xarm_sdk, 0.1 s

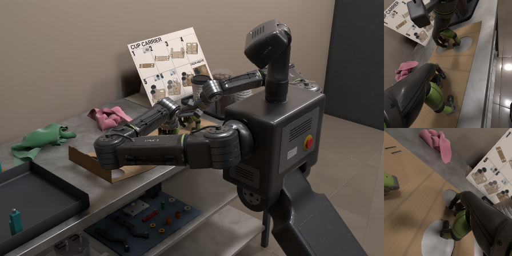R 517 -169 -4, 2 0 -100, 100 1 2, 20, tips 16 22 106, 18 70 108, 6 44 68, -10 40 61, -21 40 55. L 443 -3 15, 0 0 -100, -71 70 0, 30, tips 16 -16 107, 16 -78 108, 6 -44 74, -10 -41 66, -21 -39 60. Base. Camera -650 1088 842, 61 -66 -44, -74 -67 0
right.set_servo_cartesian([517.4, -169.3, -4.1, 179.1, 0.1, 90.5])
right.set_gripper_position(175)
right.move_thumb(16.4, 22.2, 106.5)
right.move_index(17.6, 70.1, 107.6)
right.move_middle(6.4, 43.8, 68.3)
right.move_ring(-9.5, 40.0, 60.9)
right.move_little(-20.7, 39.7, 55.0)
left.set_servo_cartesian([443.0, -3.2, 14.6, -180.0, 0.4, -134.6])
left.set_gripper_position(264)
left.move_thumb(16.1, -16.1, 107.1)
left.move_index(15.8, -78.2, 107.7)
left.move_middle(6.2, -43.6, 74.4)
left.move_ring(-10.1, -40.6, 65.9)
left.move_little(-21.3, -38.9, 59.6)
base.move(0.0, 0.0, 0.0)

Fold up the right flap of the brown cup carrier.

right.set_servo_cartesian([495.3, -158.7, -1.3, 180.1, 1.4, 87.6])
right.set_gripper_position(46)
right.move_thumb(17.1, 35.0, 102.2)
right.move_index(19.9, 55.1, 101.5)
right.move_middle(6.4, 43.9, 65.3)
right.move_ring(-9.5, 40.0, 57.9)
right.move_little(-20.7, 39.7, 53.0)
left.set_servo_cartesian([428.9, 8.5, 12.5, -180.0, 0.3, -137.6])
left.move_index(16.1, -78.1, 108.1)
left.move_middle(6.2, -43.7, 74.0)
left.move_ring(-10.1, -40.6, 66.1)
left.move_little(-21.3, -39.3, 60.0)
base.move(0.0, -0.1, 0.0)
